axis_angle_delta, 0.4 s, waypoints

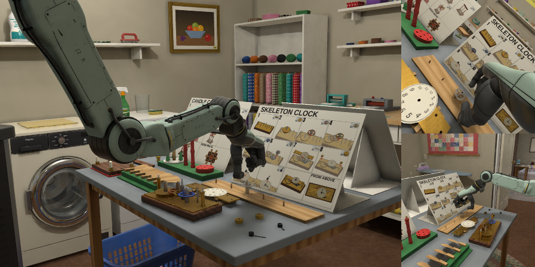R 693 -152 75, 8 -6 -99, 99 -9 9, 27, tips 22 24 129, 22 88 131, 8 52 89, -13 49 80. Base. Camera -456 -642 415, 86 49 -16, 49 -87 -3

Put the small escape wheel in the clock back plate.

position: 1.7 0.3 -4.1; rotation: 0.75 0.64 0.18 3.2; gripper: 2.7; thumb: 0.0 0.0 0.1; index: 0.0 0.0 0.0; middle: 0.0 0.0 0.0; ring: 0.0 0.0 0.0
base: 0.0 0.0 0.0
